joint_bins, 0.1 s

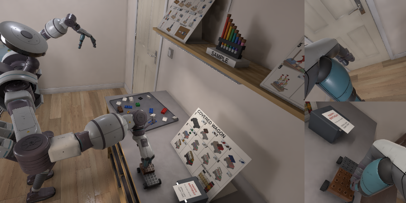R joints 129 86 -91 98 54 -101 103, 615 -750 81, 0 -1 -100, -9 -100 1, 0, tips 20 51 153, 25 64 155, 9 54 86. L joints 135 85 -63 118 82 -93 40, 600 481 329, 0 0 -100, -98 -18 0, 119, tips 21 14 152, 30 -130 154, 6 -130 154. Torso joints 283. Camera 269 -1279 866, 46 71 -53, 87 -47 11

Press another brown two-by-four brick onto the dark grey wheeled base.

127 128 128 128 128 129 129 0 128 132 126 129 123 126 128 128 127 128 128 128 128 128 128 128 255 128 128 128 128 128 128 128 128 128 128
